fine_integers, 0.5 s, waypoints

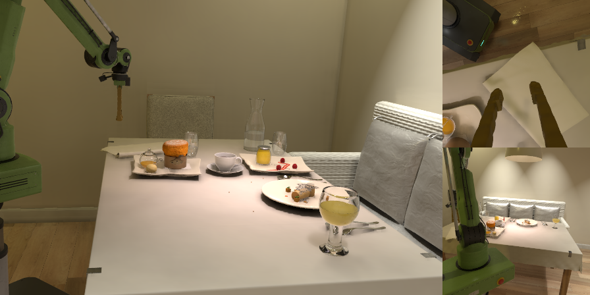R 635 -22 164, 0 0 -100, 73 69 0, 48. Camera -790 -1472 499, 82 53 -22, 55 -83 6
63540,-2207,16357,12392,28855,-16,4756

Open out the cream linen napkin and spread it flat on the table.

63290,-2156,11783,20112,24141,-45,4755
